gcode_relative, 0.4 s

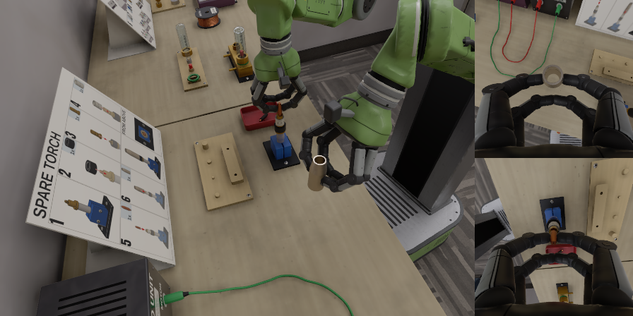R 529 -40 145, 0 0 -100, 94 -34 0, 5, tips 19 -11 130, 18 11 130, -18 6 131, -18 -5 130. L 596 205 195, 56 1 -83, 2 -100 -1, 20, tips 19 17 131, 18 -20 131, -18 -5 131, -18 5 131. Base. Camera 828 455 640, -22 -62 -75, -88 46 -12

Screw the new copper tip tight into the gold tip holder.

T1 G91 G1 X11.1 Y-0.5 Z0.4 A0.2 B0.2 C35.4 S11.6
T1 M100 (thumb) 0.0 -4.8 1.2
T1 M100 (index) 0.0 6.8 2.3
T1 M100 (middle) 0.0 7.7 2.8
T1 M100 (ring) 0.0 -7.6 2.8
T2 G91 G1 X0.0 Y0.0 Z0.0 A0.0 B0.0 C0.0 S5.3
